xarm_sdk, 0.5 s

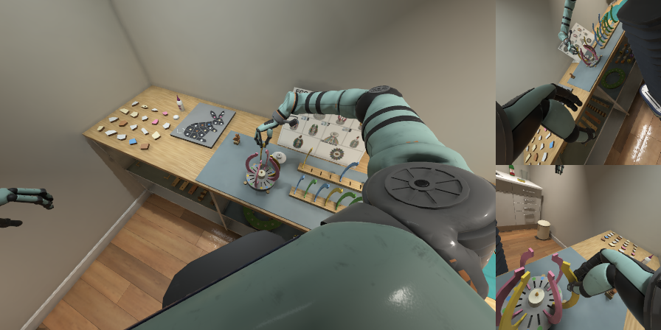R 464 -290 178, -35 23 -91, 51 86 2, 2, tips 12 31 105, 18 44 106, 4 47 105. L 383 366 334, 0 -2 -100, -34 94 -2, 46, tips 12 -10 104, 18 -69 106, 3 -69 106. Base. Head -25 55. Camera 59 -30 710, 52 -24 -82, -42 -91 0
right.set_servo_cartesian([463.6, -290.3, 177.5, 178.6, -24.4, 149.9])
right.set_gripper_position(17)
right.move_thumb(12.1, 30.9, 104.7)
right.move_index(17.7, 43.6, 105.9)
right.move_middle(3.8, 46.6, 104.8)
left.set_servo_cartesian([383.3, 366.0, 334.3, -179.0, -0.2, -160.0])
left.set_gripper_position(486)
left.move_thumb(12.4, -10.1, 104.5)
left.move_index(17.8, -68.7, 105.7)
left.move_middle(2.9, -68.8, 105.5)
base.move(0.0, 0.0, 0.0)
head.move(-25.1, 54.9)

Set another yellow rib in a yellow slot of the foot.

right.set_servo_cartesian([452.9, -284.4, 172.9, 180.1, -23.6, 143.1])
right.set_gripper_position(0)
right.move_thumb(12.6, 33.4, 104.5)
right.move_index(17.4, 41.1, 105.3)
right.move_middle(3.8, 46.0, 104.6)
left.set_servo_cartesian([382.6, 365.9, 334.6, -179.0, -0.2, -160.0])
left.set_gripper_position(488)
left.move_thumb(12.6, -9.6, 104.4)
left.move_index(17.7, -68.9, 105.7)
left.move_middle(3.0, -68.9, 105.5)
